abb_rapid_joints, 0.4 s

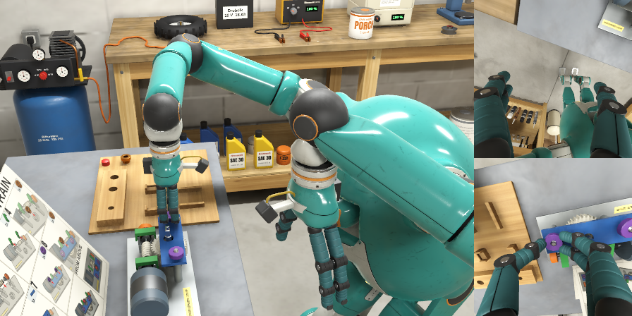R joints 134 61 -89 102 112 -87 0, 488 -112 93, 0 -1 -100, 38 93 -1, 18, tips 0 -19 145, 12 17 146, -12 16 146. L joints 136 89 -69 112 -57 111 -30, 394 266 229, 0 0 -100, 0 -100 0, 126, tips 0 75 145, 12 -74 147, -12 -74 147. Torso joints 383. Base. Camera 716 741 742, -35 -79 -51, -91 41 -1
T_ROB_R: MoveAbsJ [134.1,61.0,-89.2,101.8,112.2,-86.8,-0.4], vmax, fine, tool0;
T_ROB_R: g_MoveTo 18.3;
T_ROB_R: Set_thumb [0.0,-18.6,145.1];
T_ROB_R: Set_index [11.5,17.2,146.1];
T_ROB_R: Set_middle [-11.5,16.4,145.8];
T_ROB_L: MoveAbsJ [136.4,89.5,-69.5,111.5,-56.5,111.0,-30.1], vmax, fine, tool0;
T_ROB_L: g_MoveTo 126.1;
T_ROB_L: Set_thumb [0.0,75.1,145.4];
T_ROB_L: Set_index [11.5,-74.1,146.5];
T_ROB_L: Set_middle [-11.5,-74.1,146.5];
Set_torso [383.3];
Set_base [0.0,0.0,0.0];

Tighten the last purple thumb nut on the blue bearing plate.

T_ROB_R: MoveAbsJ [139.1,60.8,-96.3,101.3,115.6,-82.5,53.0], vmax, fine, tool0;
T_ROB_R: g_MoveTo 3.8;
T_ROB_R: Set_thumb [0.0,3.3,136.0];
T_ROB_R: Set_index [11.5,1.6,140.3];
T_ROB_R: Set_middle [-11.5,2.8,140.9];
T_ROB_L: MoveAbsJ [136.4,89.5,-69.5,111.4,-56.6,111.1,-30.2], vmax, fine, tool0;
